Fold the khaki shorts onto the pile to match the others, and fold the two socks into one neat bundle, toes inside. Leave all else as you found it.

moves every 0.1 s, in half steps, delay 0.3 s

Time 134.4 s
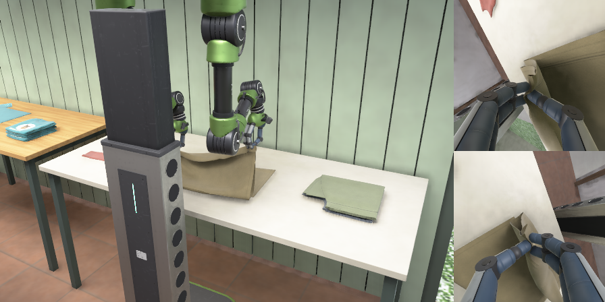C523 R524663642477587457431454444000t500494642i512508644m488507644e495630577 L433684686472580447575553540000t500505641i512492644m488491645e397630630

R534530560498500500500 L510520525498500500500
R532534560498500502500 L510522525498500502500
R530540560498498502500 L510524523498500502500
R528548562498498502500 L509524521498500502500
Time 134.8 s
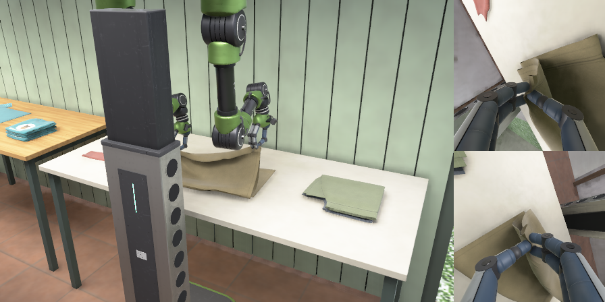C523 R529668654476586455432452445000t500494642i512508644m488507644e500630589 L435688690471579446574554539000t500505641i512492644m488491645e400630635

R528552562498498502500 L509524521
R528556562498498502500 L509526521498498502500
R528560560498498502500 L507526522
R528562556500498502500 L507526520
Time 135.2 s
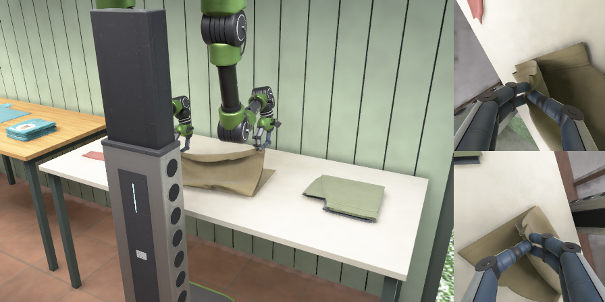C523 R535676665475584453433449446000t500494642i512508644m488507644e504629600 L437692695470578445574556538000t500505641i512492644m488491645e403630641

R528562552500498502500 L507526520
R526560550500498502500 L509526517500498502500
R523558549500498502500 L509526515
R521556545 L509524515
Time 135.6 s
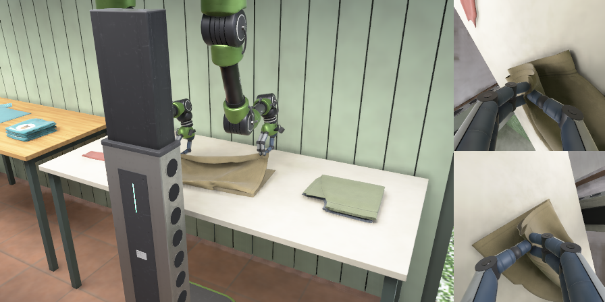C523 R540687676474583451435447446000t500494642i512508644m488507644e509625612 L439697699470577444573557538000t500505641i512492644m488491645e405630646

R519552539502498500500 L507524514
R514546529502498500500 L505520512502500500500
R512538523 L505516508
R509528515 L502512506502498500500
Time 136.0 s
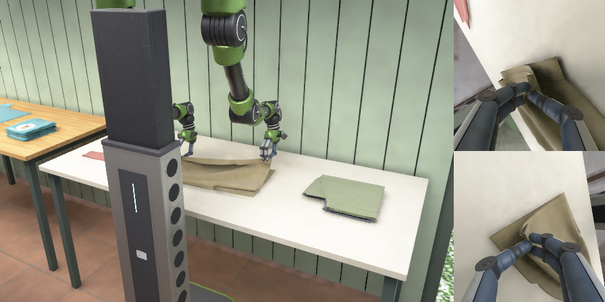C523 R544698684473582450436445446000t500494642i512508644m488507644e515619625 L440702702469576443572558539000t500505641i512492644m488491645e407629650

R507518510502500500500 L502508504
R504510504
hold
hold
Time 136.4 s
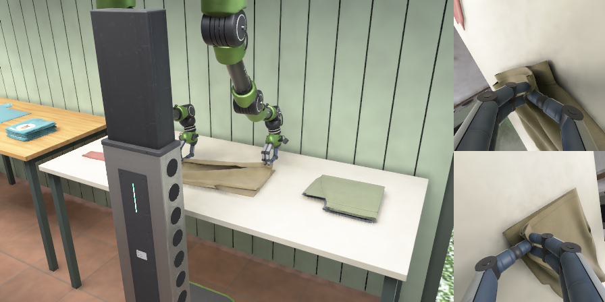C523 R546704689473582449437445445000t500494642i512508644m488507644e519612634 L441705704470577443571558540000t500505641i512492644m488491645e409628653

hold
hold
R498500494 L496502496502500500500
R497502492502500498500 L493506492504500500500
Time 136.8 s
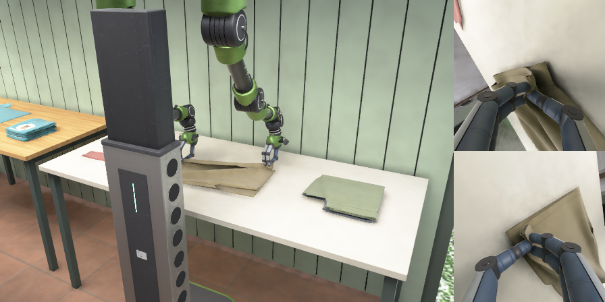C523 R546706689473582450437445445000t500494642i512508644m488507644e520611636 L441705704470577443571557540000t500505641i512492644m488491645e409628654

R497504488504500498500 L491508491506500498500
R497504488504500498500 L491506491506500498500
R497504488504500498500 L493506492506500498500
R497502492504500498500 L494504494506500498500
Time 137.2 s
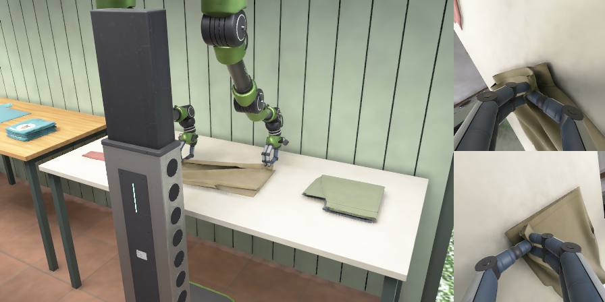C523 R546706689473583450437446444000t500494642i512508644m488507644e520611635 L441706703470577444571557541000t500505641i512492644m488492645e409628653

R498502494504500498500 L496502496506500498500
R500500496504500498500t500515492i500487494m500487494 L498500498506500498500t500486492i500513494m500514493
R500498496504500498500t500511495i500489496m500490496 L498500498506500498500t500488495i500511496m500512495
R500496496504500498500t500510495i500490496m500491496 Lt500489495i500510496m500511495
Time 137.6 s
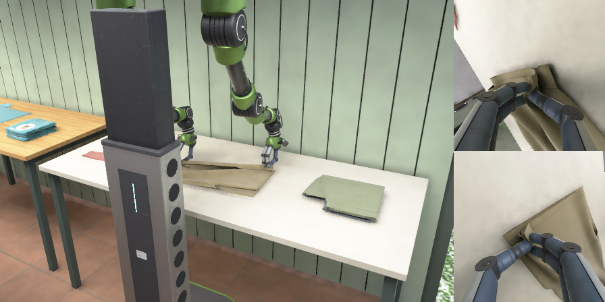C523 R546707687474584452436448443000t500494642i512508644m488507644e518614632 L440707703471580447572554543000t500505641i512492644m488492645e407629650

R500496498504500498500t500505498i500494498m500495498 L498498500504500498500t500494498i500506498m500507497
Rt500496501i500502500m500503500 L500496500504500496500t500504501i500498500m500498500
R500496502504500498500t500486504i500512502m500512502 L500494500506502496500t500515504i500489502m500489502
R500494502504500498500t500489503i500509502m500508502 L500494500506502498500t500511504i500492502m500492502
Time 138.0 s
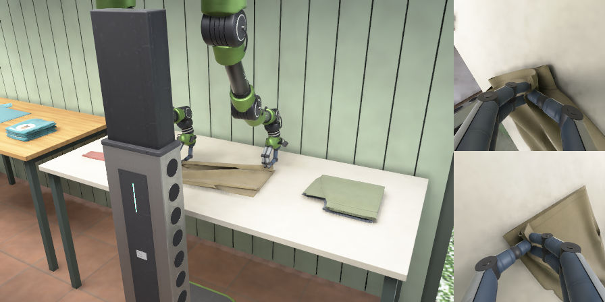C523 R546707687476585454436450442000t500494642i512508645m488508645e517616629 L440707703472582450573552544000t500506642i512492645m488491645e406629648

R500494502504500498500t500485502i500514501m500513501 L502494502506500498500t500516502i500487501m500487501
R500494502504500498500t500495500i500505500m500505500 L502494502506500498500t500508501i500495500m500495500
R502494506506500498500t500491500i500509500m500509500 L504494506506500496500t500510500i500491500m500491500
R505492510508500495500t500497500i500504500m500504500 L507492512508500495500t500503500i500496500m500496500
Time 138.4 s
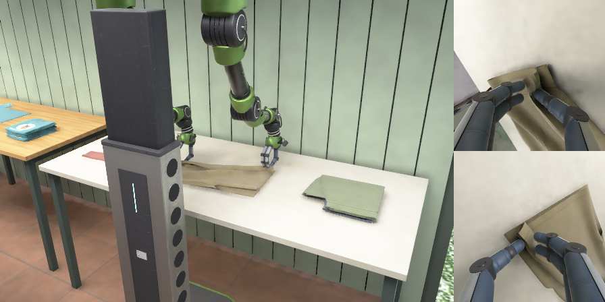C523 R546706688477587456435453441017t500482645i512516646m488516647e516617628 L440706703474584452574549545017t500517645i512484646m488483647e405630646

R509490513510500495500t500492500i500508500m500508500 L509492515510500495500t500506500i500492500m500492500
R509490515512500493500t500496500i500504500m500504500 L509492519510500495500t500503500i500496500m500496500
R511490517514500493500t500494500i500506500m500507500 L511490519510500495500t500505500i500493500m500494500
R511490517514500493500m500504500 L511488521510500493500i500496500
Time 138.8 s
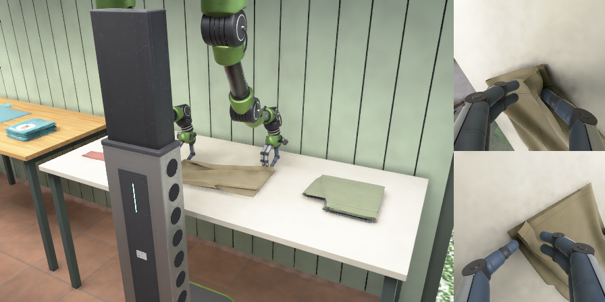C523 R547705689478589459434456439034t500474645i512525646m488525647e516618626 L441706705476586456575545548035t500527646i512475646m488475647e405630645

R509488517512500493500t500496500i500504500m500504500 L509486519512500493500t500503500i500496500m500496500
R509484517512500493500t500498500 L507486518512500493500t500502500
R507480516512500493500 L507484514512500493500
R505476512512500493500 L507478512512500493500
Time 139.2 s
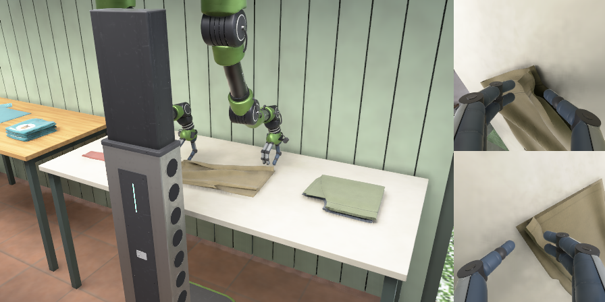C523 R549704693482592466432463436047t500467645i512531646m488531647e515619624 L443704709479589461577540550046t500532646i512469646m488469647e405630645

R505472508512500493500 L507472510514500493500
R504466506512500495500 L507466508514500493500
R504460506512500495500 L507460508514500493500
R504458506512500495500 L507456508514500493500
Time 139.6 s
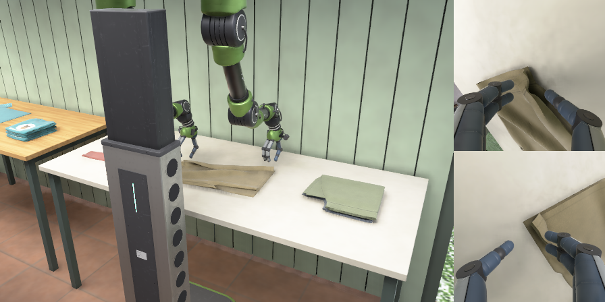C523 R550701696486595473431471434049t500466645i512533646m488533647e514620622 L444701712482593467578533553049t500534646i512467646m488467647e404630644

R502454506512500493500 L504452506514500493500
R502450506512500493500 L502448506514500493500
R500446504512500493500 L500444506514500493500
R500446504512500493500 L500446504514500493500
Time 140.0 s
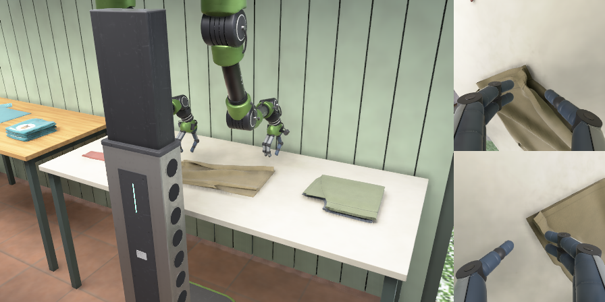C523 R551694697489597480430478432049t500466645i512533646m488533647e512622618 L446694714486596476579525555049t500534646i512467646m488467647e402630640

R500462500 L500460502
hold
L500494498502500498500
hold
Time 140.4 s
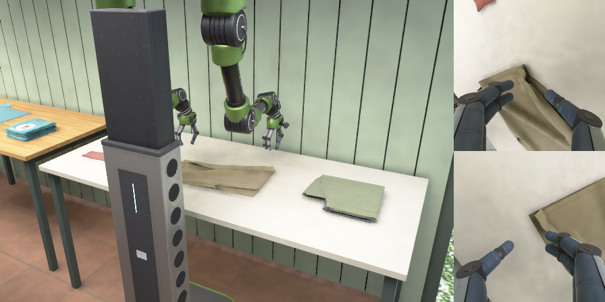C523 R552685699493599487429486431049t500466645i512533646m488533647e510624614 L446685715491598484580517557049t500534646i512467646m488467647e400630636

hold
R483508487512496493500t500496500i500504500m500504500 L517506483509502489500t500504500i500496500m500496500
R468516476523492486500 L536516467517506479500
R455522465531488480500t500492500i500508500m500508500 L549522455522508470500t500508500i500492500m500492500
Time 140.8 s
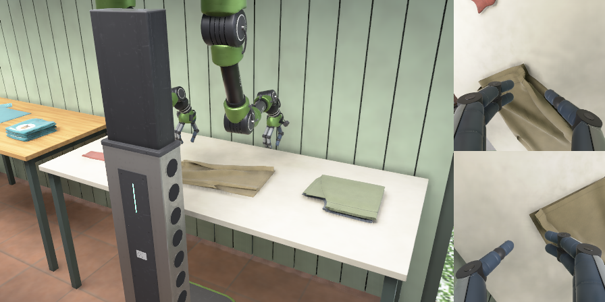C523 R552684699494599487429486431049t500466645i512533646m488533647e510625613 L446684715492599485581515557049t500534646i512467646m488467647e400630635

R458520467533488480500t500496500i500504500m500504500 L551522452524508470500t500503500i500496500m500496500
R460520469529488480500t500493500i500508500m500508500 L547522457524508470500t500508500i500492500m500492500
R464522474527490482500t500496500i500504500m500504500 L545524461522506472500t500504500i500496500m500496500
R466524476525490482500t500493500i500507500m500507500 L542524467520504475500t500507500i500493500m500493500
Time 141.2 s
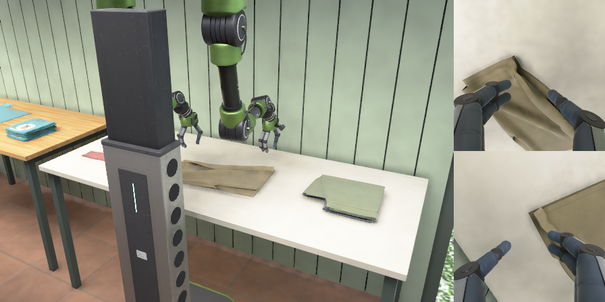C523 R547687695502600500432502426061t500460645i512538647m488538647e505628603 L453686710503600495583500555061t500540646i512462646m488462647e397630628

R470524478523492484500t500496500i500504500m500504500 L536524469519502479500t500504500i500496500m500496500
R473524480519492485500t500495500i500506500m500506500 L528524472517502481500t500506500i500494500m500494500
R475522482515494487500 L524522472515502485500
R479524485511494491500t500496500i500504500m500504500 L520524477511502487500i500496500m500496500
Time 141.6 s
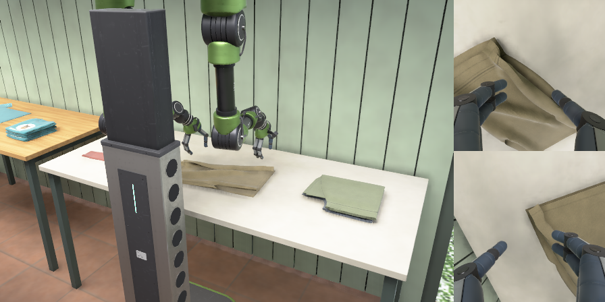C523 R541691691513598517438521424074t500454646i512545647m488545647e499630588 L461691704519598508584480551073t500546646i512455647m488455647e390629620

R483524491510496493500m500502500 L517524483509502491500t500502500
R490524495 L511526489
R492526497504498498500 L506526496
R494530496 L504528496500500498500
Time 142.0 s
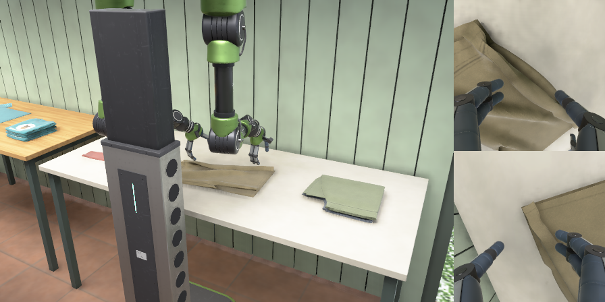C523 R537695689519595526443532424083t500449646i512550647m488550647e496630579 L466695700528595515582468548083t500550646i512450647m488450647e386627616

R496532496 L502530496
R498532496 L502530496
R498530498 L500528498
R498522498 L500522500
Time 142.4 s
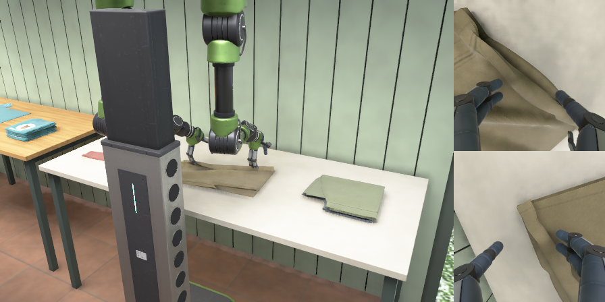C523 R536700688520594528445535424085t500448646i512550647m488550647e496630578 L467700699529594517582466547084t500551646i512450647m488450647e386627617

R498514500 L500516500
R498508504 L502508502
R501504510 L502504506
R503500516 L505500514
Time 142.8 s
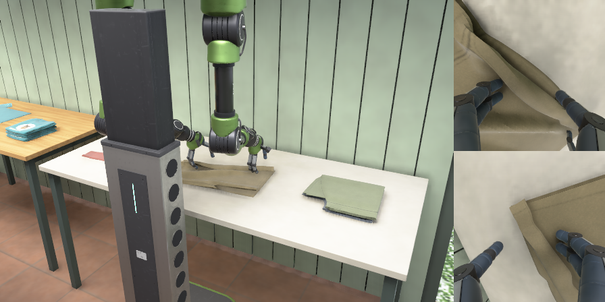C523 R536705688520594528445535424085t500448646i512550647m488550647e497630579 L468705699529594517582466547084t500551646i512450647m488450647e386628618

R507498522 L507500520
R510498527 L510500523
R512498529 L510500523
R507498522 L505498518
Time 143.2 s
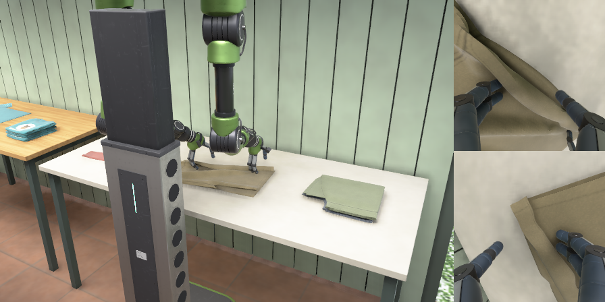C523 R536706690520594528445535424085t500448646i512551647m488550647e497630581 L468705700529594517582466547085t500551646i512450647m488450647e388628619

hold
hold
hold
L500500498
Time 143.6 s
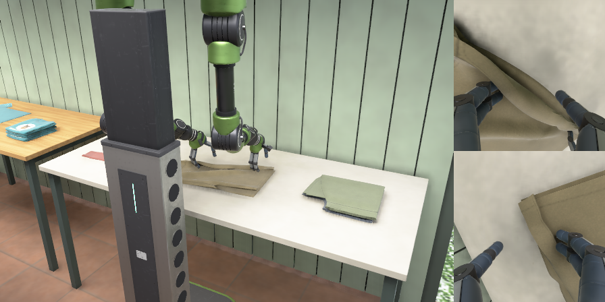C523 R538706695520594528445535424085t500448646i512551647m488550647e498630586 L470706705529594516582466547085t500551646i512450647m488450647e390629622

hold
L500500500
hold
hold
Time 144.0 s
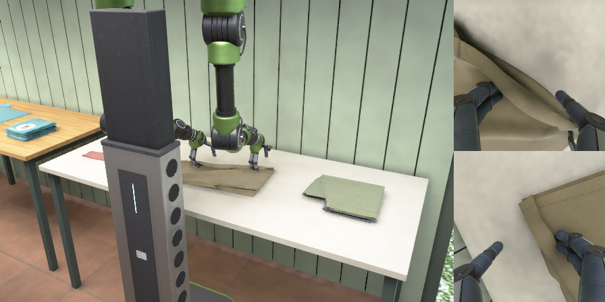C523 R538705695520594528445535424085t500448646i512551647m488550647e498630586 L470706705529594517582466547085t500551646i512450647m488450647e390629622

R509500491 L500498500
R519500487 L502498502502500500500
R523502482 L504498504
R521500485498500498500 L504500504
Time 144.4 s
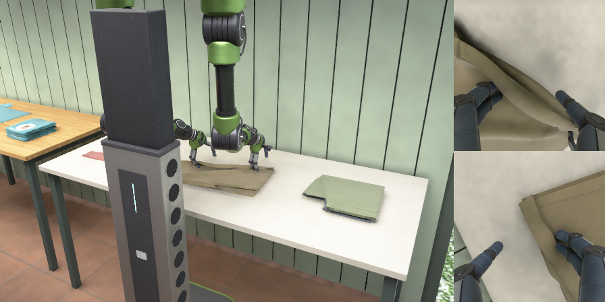C523 R538705695520594528445535424085t500448646i512551647m488550647e498630587 L470706705529594517582466547085t500551646i512450647m488450647e391629622

R519500487 L504500504
R515498491 L502498506
R510500495500500500500 L502498506
R506500500 L502498506
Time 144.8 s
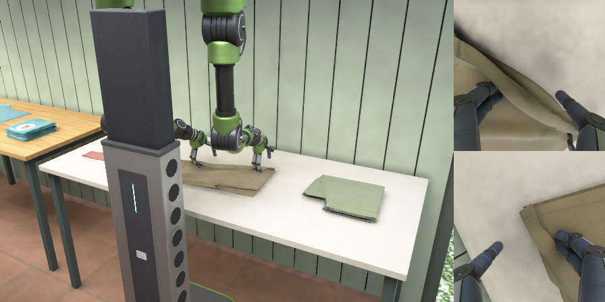C523 R541706692520594528445534424085t500448646i512551647m488550647e498630585 L470706706529594517582466547085t500551646i512450647m488449647e391629623

R507500508 L504498506
R507498514i500499500 L507496508
R509498519 L507496510
R509498521 L507496510
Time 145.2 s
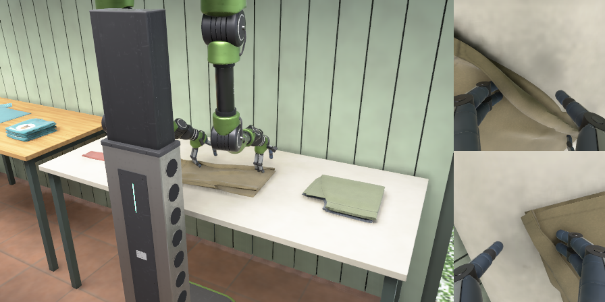C523 R543706692520594527445534424085t500448646i512551647m488550647e498630585 L471706707529594517582466547085t500551646i512450647m488449647e392629624

R509496521 L505494510
R509496521 L505494510
R507494520 L507492510
R505490522m500499500 L509492509
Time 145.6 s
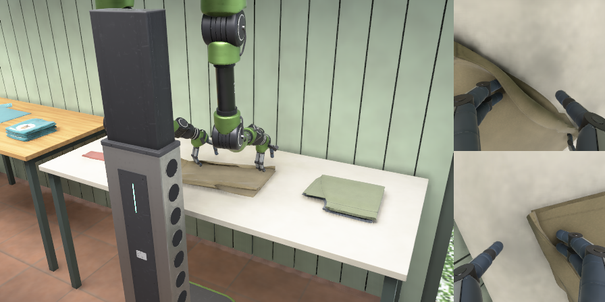C523 R545706696520594527445534424085t500448646i512551646m488551647e499630589 L472705709529594517582466547085t500551646i512449647m488449647e393630625

R504488522 L509490511
R504488522 L511490513
R504490524 L511492515
R504494526 L513496517
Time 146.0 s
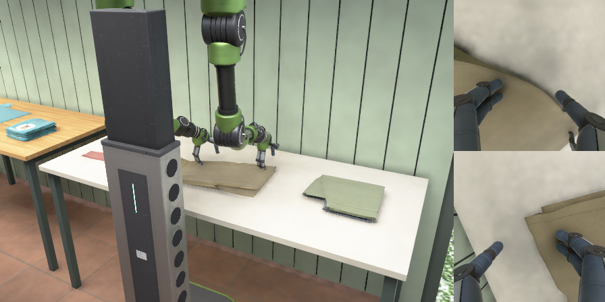C523 R546705700520594527445534424085t500448646i512550647m488551647e500630593 L474704711529594517582466547085t500551646i512449647m488449647e394630627

R502498526 L513498519
R502500528 L515500521
R502502528 L517502521
R500502528 L517504519
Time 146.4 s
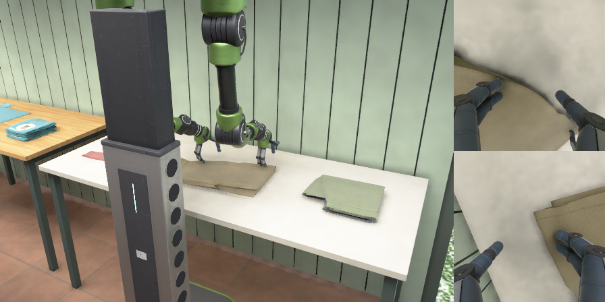C523 R547704704520594527445534424085t500448646i512550647m488550647e502629596 L476703714529594517582466547085t500551646i512449647m488449647e396630629

R500502528 L517502519
R500502526 L515502517
R500500522 L513498515
R499496520 L513496513
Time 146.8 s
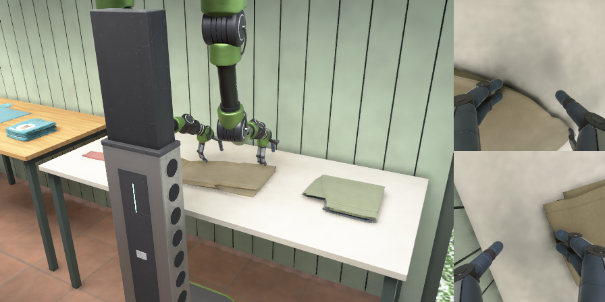C523 R547704709520594527445534424085t500448646i512550647m488550647e503628602 L478703717529594517582466547085t500551646i512449647m488449647e399630633

R499488518 L513488509
R499480516 L513480509
R499470512 L511470507
R497460510 L511462507
